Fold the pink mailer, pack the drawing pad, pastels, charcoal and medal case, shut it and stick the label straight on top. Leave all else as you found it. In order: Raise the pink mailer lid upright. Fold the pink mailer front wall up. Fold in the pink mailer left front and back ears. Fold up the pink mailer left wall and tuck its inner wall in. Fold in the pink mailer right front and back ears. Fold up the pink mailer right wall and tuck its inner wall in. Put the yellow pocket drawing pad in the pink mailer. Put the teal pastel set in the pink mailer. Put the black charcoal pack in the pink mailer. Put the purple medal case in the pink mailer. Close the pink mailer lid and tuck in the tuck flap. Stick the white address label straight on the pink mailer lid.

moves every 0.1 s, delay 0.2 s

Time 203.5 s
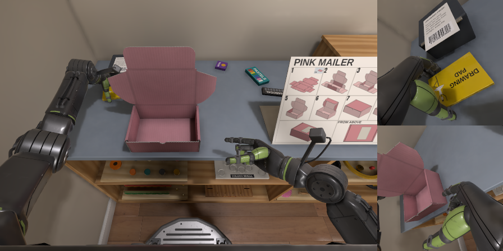C554 R529607307401513511516553583072t515488623i515606623m506544575r490541566l479539559e605606214 L412635394500600501523501403086t515504625i521403626m504401625r487402621l473401605e418588295 E500554

Lt500496500m500505500r500506500l500505502
Li500504500m500505500r500506500l499506501
Lt500501500i500499500m500505500r500506500l499504500
Li501500500m501500500r500501500
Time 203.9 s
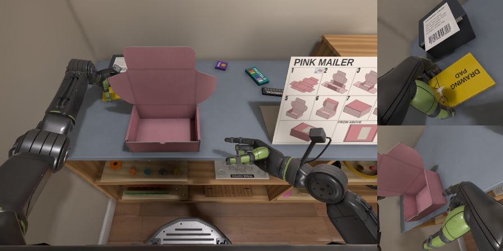C554 R529607307401513511516553583072t515488623i515606623m506544575r490541566l479539559e605606214 L412635394500600500523501403078t515500625i521408625m504407625r487409621l473410609e418588295 E500554

Lt500483501i500508501m500503500r500502500l500496499
Lt501466498i499517500m500507499r500504500
Lt502455494i499523499m500512499r501507500
hold
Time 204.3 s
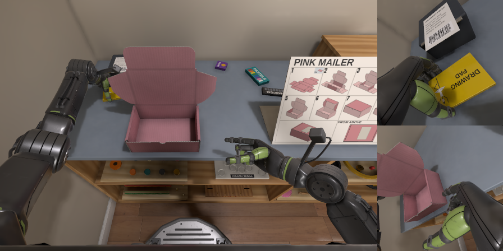C554 R529607307401513511516553583072t515488623i515606623m506544575r490541566l479539559e605606214 L412635394500600501523501403076t515499625i521409626m504409625r487410621l473414610e418588295 E500554

Li500524499m500513499r501508500
hold
hold
hold
hold
hold
hold
hold
hold
Lt500458493
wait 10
Lt499458494m501513499
hold
hold
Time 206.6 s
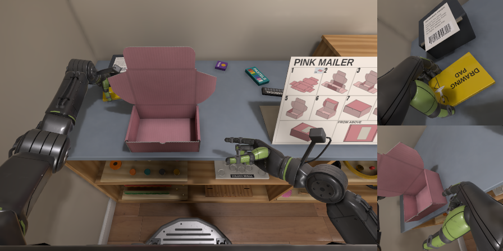C554 R529607307401513511516553583072t515488623i515606623m506544575r490541566l479539559e605606214 L412635394499600501523501403074t516498625i521409626m504409625r487411621l473412609e418588295 E500554

hold
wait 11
L484488496500501500500
L468478490500502500500
L463477482500503499500
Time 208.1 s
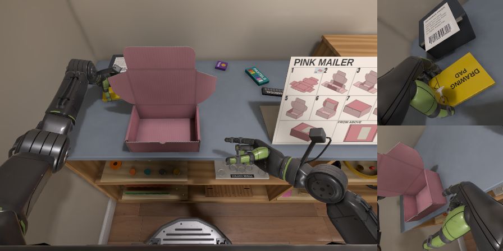C554 R529607307401513511516553583072t515488623i515606623m506544575r490541566l479539559e605606214 L412635394499600501523501403074t515498625i521409626m504409625r487411621l473412609e418588295 E500554

L470482473500504499500
L493484465500505500500t503458494i499524498m500515498r499506500
L517484459500505500500
L530485457500505500500
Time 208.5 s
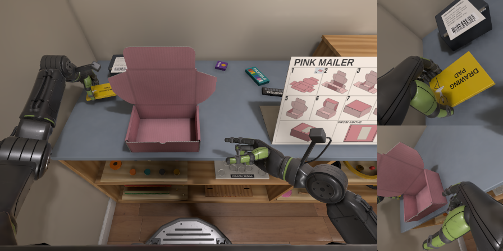C554 R530607307401513511516553583072t515488623i515606623m506544575r490541566l479539559e605606213 L399627387500600501519501402074t513497625i522409626m505408626r488413621l473412609e407588288 E500554

L532485457500504500500t503458494r500503500
L532485457499504499500
L532486458499504499500
L533486459499504499500
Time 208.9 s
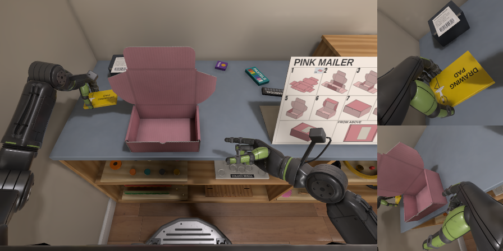C554 R529607307401512511516553583072t515488623i515606623m506544575r490541566l479539559e605606214 L408620369499600502512502401074t515498625i521409625m504409626r487414621l473412609e400597273 E500554

L534486461499504500500
L540487467499504500500
L545489474499503499500
L550490482
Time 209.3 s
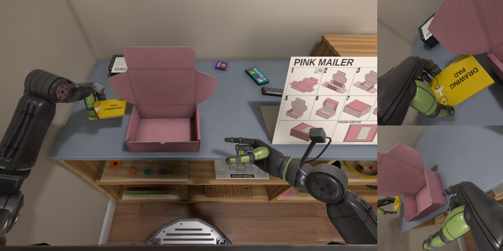C554 R530607307401513511516553583072t515488623i515606623m506544575r490541566l479539559e605606214 L423615351499600502505502400074t515498625i521409625m504409626r487414621l473412609e397600264 E500554

L552492488499501499500
L553494492
L552497493500501500500
L547510494
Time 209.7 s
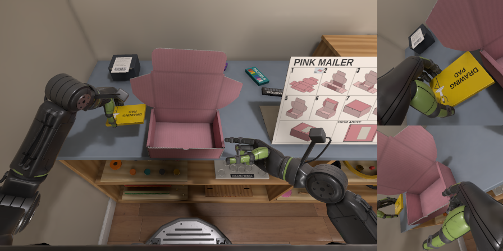C554 R529607307401513511516553583072t515488623i515606623m506544575r490541566l479539559e605606214 L444611342500600501502501400074t515498625i521409625m504409626r487414621l473412609e404604268 E500554

L538526496
L523540499e509512488
L510546502
L501542502t504459494i499526499m500509499r500498500
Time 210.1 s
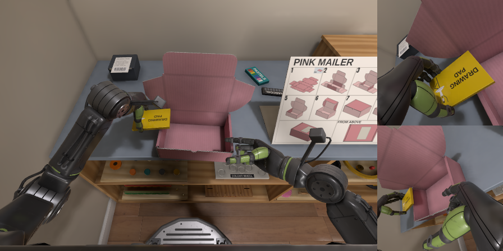C554 R529607307401512511516553583072t515488623i515606623m506544575r490541566l479539559e605606214 L464616340499600501502501400074t515498625i521409625m504409626r487414621l473412609e415608273 E500554

L500531500t505460492i499532497m500508499r500506500l500504500
L499517499t506463492i498536497r501506500l500505500
L498510499498500500500t506461492i496536497
R499500501 Lr500498500
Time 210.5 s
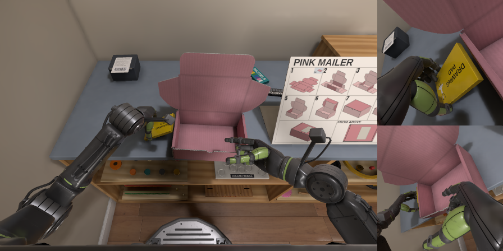C554 R529607307401512511516553583072t515488623i515606623m506544575r490541566l479539559e605606214 L467632341500600502501502400064t513492625i524405625m504422623r487417621l473413610e416612266 E500554

hold
Lt503466487i499526495m500514499r500505500l500506500
Lt500482491i500514496m500517498r500505500l500516500
Lt500489495i500511497m500516498r500505500l500516500
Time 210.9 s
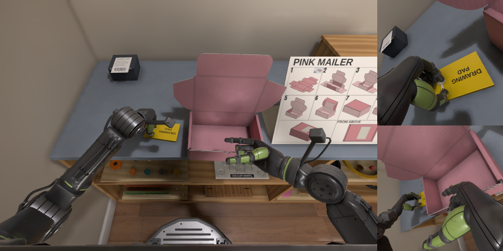C554 R529607307401512511516553583072t515488623i515606623m506544575r490541566l479539559e605606214 L467634341500600502501502400014t519459619i520436623m505424623r488420621l473417609e415613265 E500554

Lt501490496i500512496m500509499r500505499l500512499
Lt501489495i500514496m500506500r500505499l500508500
Lt501488494i499515495m500505500r500504499l500506500
Lt501487493i499516494m500504499r500503500l500505500
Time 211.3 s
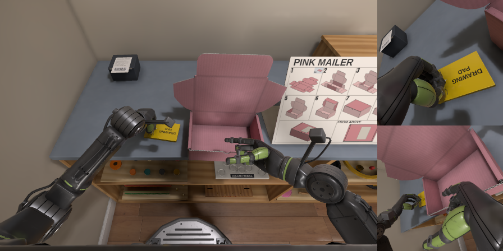C554 R529607307401512511516553583072t515488623i515606623m506544575r490541566l479539559e605606214 L467634341500600502502502400000t518449616i521442622m505442621r488426621l473434609e415613265 E500554

Lt502486492i499517494m500504499r500503500l500504500
Lt502485492i499518493m500504499l500503500
Lt498515508i499497502m499496504r500501501l500504500
Lt498513508i500500502m500498504r500502501l500505500
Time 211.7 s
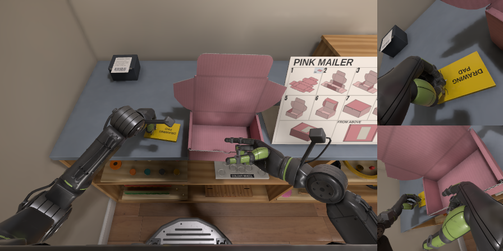C554 R529607307401512511516553583072t515488623i515606623m506544575r490541566l479539559e605606214 L466633341500600502502502400000t517448616i522442623m505447621r488431620l472441609e416613266 E500554

Lt498510506m500500503r500503501
Lt499501502i500502501m500503501r500504500
Lt499499501i500504500m500504500r500505500
Li500505500r500505500
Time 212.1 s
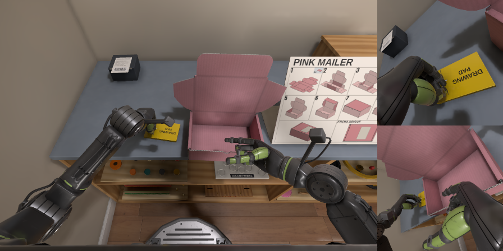C554 R529607307401512511516553583072t515488623i515606623m506544575r490541566l479539559e605606214 L467633341500600502502502400000t516458623i521443625m504446625r488434621l472447609e415613266 E500554

Lt500499500i500505500m500501500r500506500
Lt501484493i499509496m500504498r500511500
Lt503469485i499517492m501509496
Lt505462478i498521489m501511494
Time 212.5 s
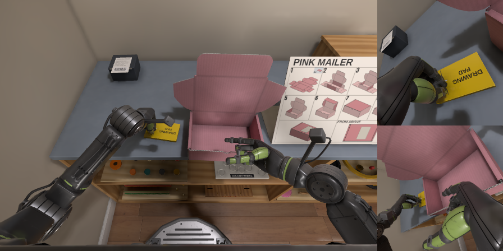C554 R529607307401512511516553583072t515488623i515606623m506544575r490541566l479539559e605606214 L467633341500600502502502400000t515457624i521446626m504449625r488440622l472447609e416612266 E500554

Lt505466479
Li494516491
Lt505472482
Li496517491
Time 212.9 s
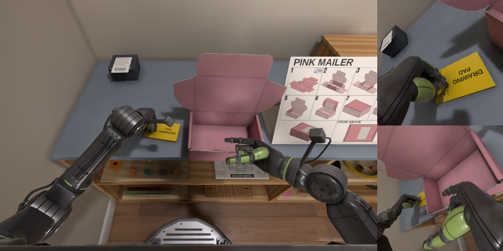C554 R529607307401512511516553583072t515488623i515606623m506544575r490541566l479539559e605606214 L467633341500600502501502400000t515447621i524450624m505450625r488449622l472447609e416613266 E500554

hold
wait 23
R519500499 L498495498
R538500497e523472483 L500486499t505473482r500499500
R546499496e520471481 L507481503500504500500t503485490i498510495m499504497r499495501l499495500
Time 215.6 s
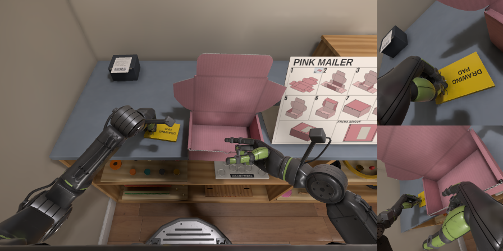C554 R530607307401512511515553583072t515488623i515606623m506544575r490541566l479539559e605606214 L467633341500600501501501400000t515447621i523449624m505450624r488449622l472447609e416612266 E500554

R546499496e512478482 L513483505500509500500t501501499i498503498m499499499r500495500l500495500
R544499497 L515485506500511500500t500527504i499485501m499486501r500487500l500484500
R543499497 L515486506500510500500t501517504i499489502m500492502r500495500l501495500
R544499497 L515487504500506500500t501528504i500485501m500483502r500487500l500492500
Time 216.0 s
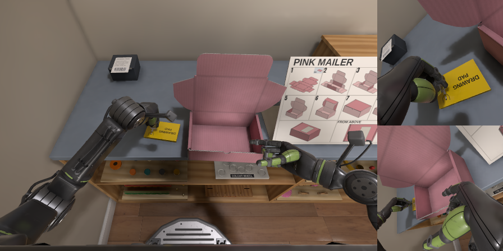C554 R551607305401513511516553583072t515488623i515606623m506544575r490541566l479539559e613595206 L470626342500600501493501400000t514449620i523447624m504449624r488445622l472442609e417611270 E500554

R544500497 L514487502t500526501i499479500m500477500r500483500l499483500
R543500496 L508491500t500533500i499471500m500472500r500468500l498472498
R541499496 L502497500t500531500i499472500m500470500r500471500l499474496
R524498497 Lt500519500m500479500r500480499l501484496
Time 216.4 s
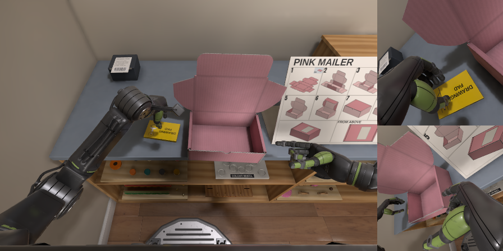C554 R571607304401513511516553583072t515488623i515606623m506544575r490541566l479539559e613592202 L477621344500600501485500401043t515482625i522424626m504424626r487425622l471423610e421609276 E500554

Lt500509499i500491499r500491499l502493497
Ll501495498
Lr500498500
hold
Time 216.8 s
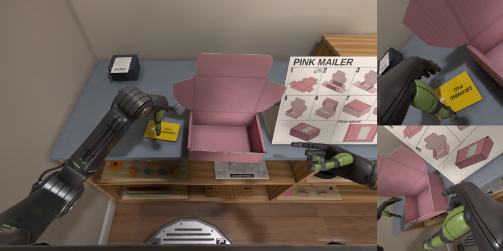C554 R580607303401512511516553583072t515488623i515606623m506544575r490541566l479539559e613591201 L477621344500600501485500401093t515507625i521400626m504399626r487399622l472403606e421609277 E500554

hold
R499500501 Ll500498499
L499500500
hold
hold
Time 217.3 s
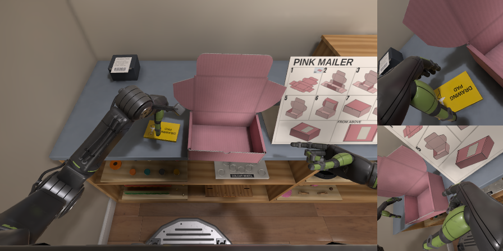C554 R579607303401512511516553583072t515488623i515606623m506544575r490541566l479539559e613592202 L477621344500600501485501401094t515508624i521399625m504398626r487398622l472400605e421609277 E500554

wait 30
L499518501t500501500i500499500
L499535501
L499535500
L499525499
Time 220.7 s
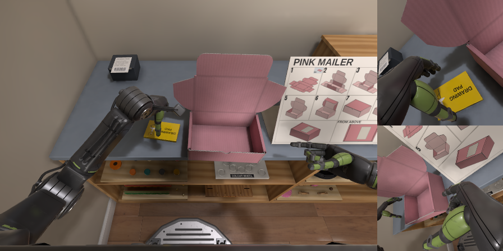C554 R579607303401512511516553583072t515488623i515606623m506544575r490541566l479539559e613592202 L477624344500600501485501401095t515508624i521398625m504398626r487398622l472399604e421609275 E500554

L499513499
hold
hold
Lt500495500i500505500m500504500r500505500l500504502
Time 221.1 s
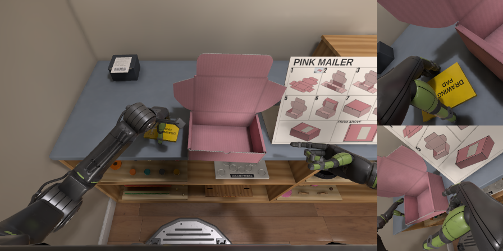C554 R579607303401512511516553583072t515488623i515606623m506544575r490541566l479539559e613592202 L477635344500600500485500401096t515509624i521398625m504398626r487398622l472399604e420612270 E500554

hold
Lt500495500i500504500m500504500r500505500
Lt500496500i500504500m500504500r500505500l500502501
Lt500495500i500504500m500504500r500505500l500502501
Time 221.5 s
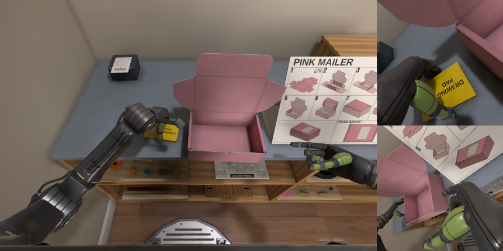C554 R579607303401512511516553583072t515488623i515606623m506544575r490541566l479539559e613592202 L477635344500600501485501401086t515504624i521403626m504402626r487402622l472402606e420612270 E500554

Lt500495500i500504500m500504500r500505500l500503501
Lt500495500i500504500m500505500r500505500l501504502
Lt500501500i500499500r501500500
Lt500498500i500499500m500499500r501500500l500508502
Lt500482501i500508501m500503500r500502500l500503501
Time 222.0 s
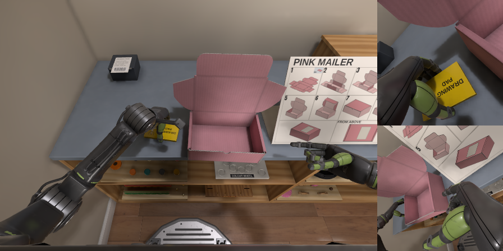C554 R579607303401512511516553583072t515488623i515606623m506544575r490541566l479539559e613592202 L477635344500600501485501401078t515500624i521407626m504407626r487408622l472406607e420612270 E500554

Lt501465497i500517500m500508499r500504500
Lt502455493i499523499m500513499r500506500
Li499523499r500507500
Li499525499m500514499l500501500
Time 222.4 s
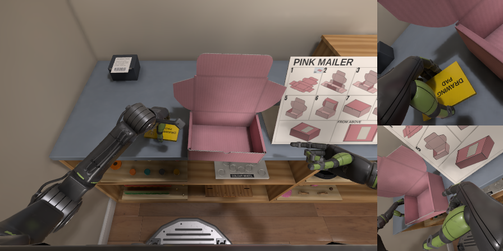C554 R579607303401512511516553583072t515488623i515606623m506544575r490541566l479539559e613592202 L477635344500600501485501401075t516497625i521408626m504407626r488408622l472410609e420612270 E500554

hold
Lr501507500
hold
hold
hold
hold
Lt500457492
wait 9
L501480495t499457492i500525499m501514499
L502461489500498500500
